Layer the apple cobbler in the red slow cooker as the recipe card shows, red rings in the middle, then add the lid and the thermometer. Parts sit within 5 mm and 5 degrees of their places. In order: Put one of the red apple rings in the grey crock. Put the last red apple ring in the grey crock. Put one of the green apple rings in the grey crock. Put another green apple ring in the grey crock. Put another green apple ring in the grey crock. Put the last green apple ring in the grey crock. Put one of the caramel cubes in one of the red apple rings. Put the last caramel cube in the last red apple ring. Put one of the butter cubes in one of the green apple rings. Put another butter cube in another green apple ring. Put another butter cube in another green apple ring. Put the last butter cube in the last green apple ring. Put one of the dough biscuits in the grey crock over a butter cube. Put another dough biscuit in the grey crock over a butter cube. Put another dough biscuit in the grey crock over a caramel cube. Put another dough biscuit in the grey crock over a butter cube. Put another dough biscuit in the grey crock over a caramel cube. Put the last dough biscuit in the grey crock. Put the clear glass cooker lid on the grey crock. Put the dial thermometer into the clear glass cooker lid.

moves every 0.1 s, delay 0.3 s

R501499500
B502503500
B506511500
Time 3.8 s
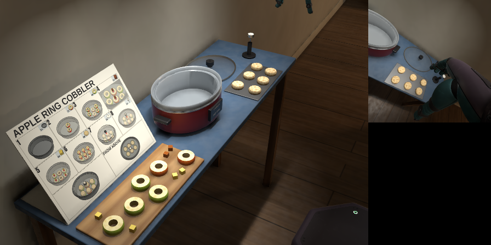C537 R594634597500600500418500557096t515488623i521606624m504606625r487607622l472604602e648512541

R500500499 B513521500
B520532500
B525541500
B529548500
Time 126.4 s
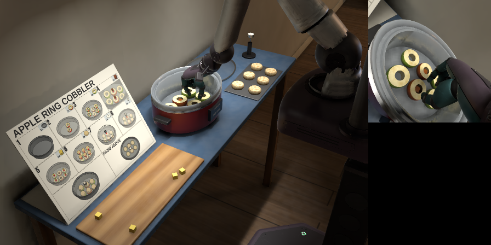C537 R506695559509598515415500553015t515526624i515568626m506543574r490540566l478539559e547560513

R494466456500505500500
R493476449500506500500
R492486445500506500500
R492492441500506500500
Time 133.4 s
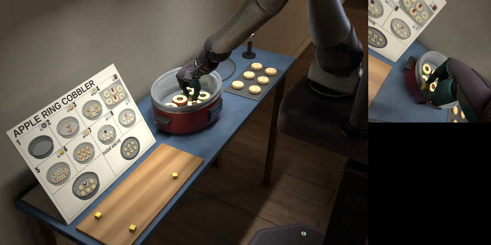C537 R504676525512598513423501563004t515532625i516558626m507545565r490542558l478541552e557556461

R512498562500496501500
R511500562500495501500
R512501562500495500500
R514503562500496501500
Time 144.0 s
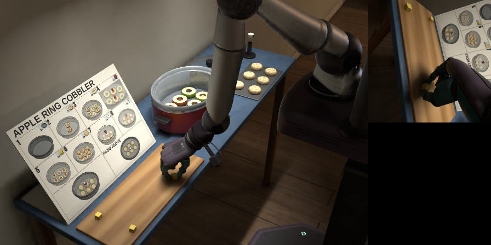C537 R489717475493597525404500473006t515532625i515562626m507543574r490540566l479539559e529579468

Rt501506498i501494498r500500499
Rt501508497i501492497m500500497r500500497l500500497
Ri501493498
Rm500500497r500500497l501500497
Ri501493498m500500497r500500497l501501498
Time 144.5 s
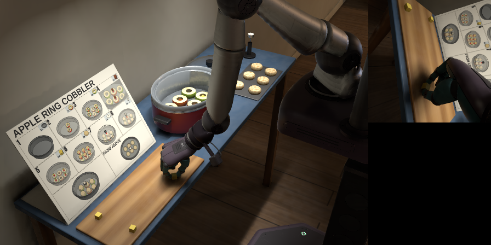C537 R489717475493597525404500473003t515534624i516560625m507543574r490540566l479539559e530579468

Rm500500497l501501498
Rm500500497r500500497l500500498
R502491500m500500497l500500498
R503480501
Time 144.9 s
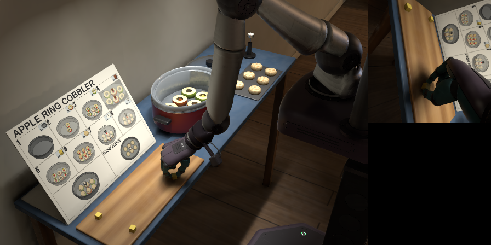C537 R489717475493597525404500473002t515534624i516560625m507544569r490540561l479540555e530579468

R502466502m500500497r500501498l500501499
R501456504500502500500
R501448510500504500500
R502443516500506500500m500501500r500502499
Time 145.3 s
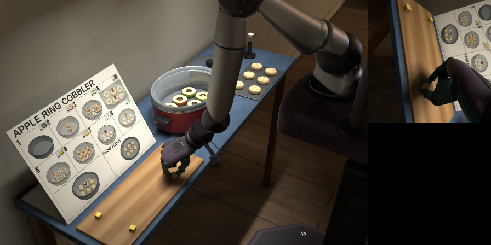C537 R490714475493597525404500473002t515534624i516560625m507544566r490540559l479540553e532575468

R504441523500508500500
R505442528500510500500
R506449536500512500500
R506457544500514500500
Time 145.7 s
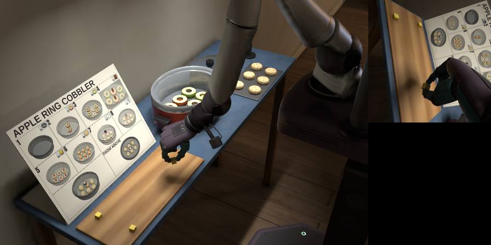C537 R490698478494597525403500477003t515534624i516560625m507544564r490542557l478541553e545561471

R506467552500515500500
R506475558500515500500
R507482561500515500500
R509487562500514500500
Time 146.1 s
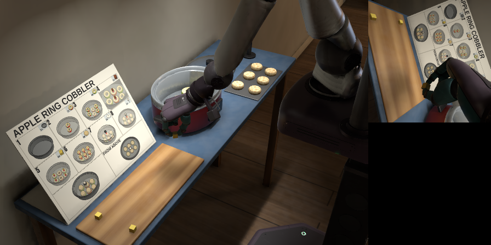C537 R491682489497597526401500490003t515534624i516560625m507545565r490543557l478541553e557551475

R509491563500514500500
R509493564500514500500
R509495565501514500500
R509496564501513500500
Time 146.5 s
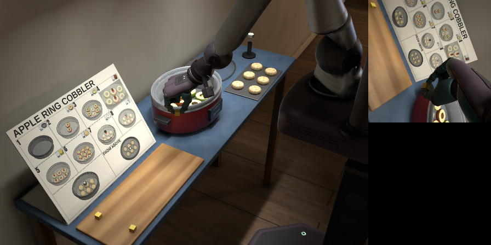C537 R493677508501597525400500506003t515534624i516560625m507545565r490543557l478541553e560548483

R509498564501513500500
R508499564500513500500
R508500564500513500500
R509500563500513500500
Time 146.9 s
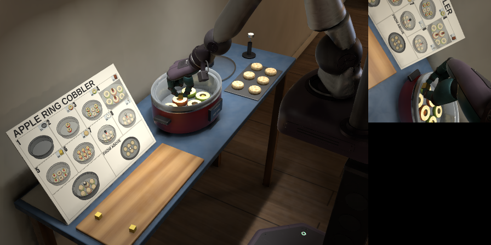C537 R496675528505597525402500520003t515535624i516560625m507545565r490543557l478541553e559548491

R509500563500513500500
R508500564501513500500
R508503564501513500500
R508505564501513500500
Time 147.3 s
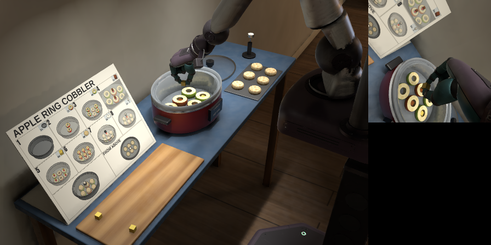C537 R498675547509597524406500534003t515535624i516560625m507545565r490543557l478541553e557550501

R508512562500513501500
R506518559500512501500
R504531546500509501500
R502544529500506500500
